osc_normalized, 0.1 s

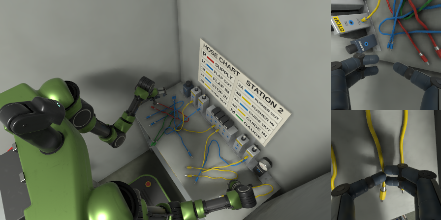R 528 -348 21, -4 -12 -99, -31 -94 12, 0, tips 0 -8 129, 12 5 131, -12 5 131. L 541 372 151, 64 0 -77, -72 34 -60, 23, tips 0 21 130, 12 -20 130, -12 -20 131. Base. Camera 212 -380 1277, 22 48 -85, 83 -54 -10

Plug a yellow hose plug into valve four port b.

[0.002, 0.002, 0.035, 0.003, -0.029, 0.042, 0.99, 0.000, 0.000, 0.000, 0.000, 0.000, 0.000, 0.000, 0.000, 0.000, 0.000, 0.000, 0.000, 0.000, 0.000, 0.000, 0.63, 0.000, 0.000, 0.000, 0.000, 0.000, 0.000, 0.000, 0.000, 0.000, 0.000, 0.000, 0.000]
